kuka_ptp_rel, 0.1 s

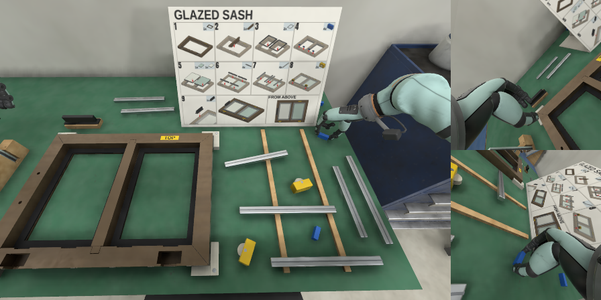R joints 43 77 -29 101 120 -71 -15, 515 -307 16, 0 0 -100, 52 85 0, 14, tips 12 21 105, 13 57 107, 5 37 63. L joints 84 122 -61 124 117 -67 49, 437 399 200, 0 -1 -100, -100 1 0, 20, tips 13 -23 105, 18 -56 105, 4 -55 106. Torso joints 176. Base. Camera 183 -2 431, 56 -2 -83, -3 -100 1

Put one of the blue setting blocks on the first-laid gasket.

R: PTP_REL {A1 0.21, A2 -0.03, A3 -0.05, A4 -0.12, A5 0.10, A6 -0.16, A7 0.07}
R: GRIP(0.0)
R: SET_thumb({thumb_x 0.3, thumb_y 0.4, thumb_z -1.6})
R: SET_index({index_x 1.0, index_y -4.1, index_z -2.6})
R: SET_middle({middle_x 0.0, middle_y -0.3, middle_z -2.3})
L: PTP_REL {A1 -0.01, A2 -0.05, A3 0.00, A4 -0.04, A5 -0.01, A6 -0.01, A7 0.00}
L: GRIP(20.3)
